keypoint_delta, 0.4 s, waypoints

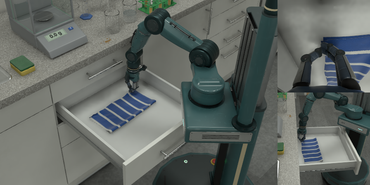R -35 1218 1495, -7 100 7, 70 10 -71, 0, tips 0 -2 121, 10 -1 122, -10 1 122. Camera 1853, 0 64 77, 100 0 0

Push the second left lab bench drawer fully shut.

R508451483503500497503500497t500512493i500489494m500491495
